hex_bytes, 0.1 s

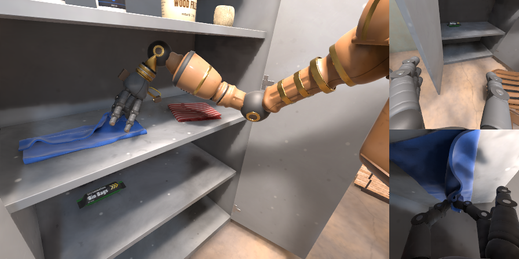R -237 236 540, -57 77 -29, 50 5 -86, 2, tips 0 -14 144, 23 86 142, 0 5 142, -23 84 143. L 20 431 -207, -38 42 83, 91 1 42, 126, tips 0 76 145, 23 -74 147, 0 -74 147, -23 -74 147. Camera 1074, 3 46 89, 100 -7 0

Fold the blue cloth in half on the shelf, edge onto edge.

8537697F67E6827826FFF800800800800800800800800800800800800800800800800800800000800800800800800800800800800800800800
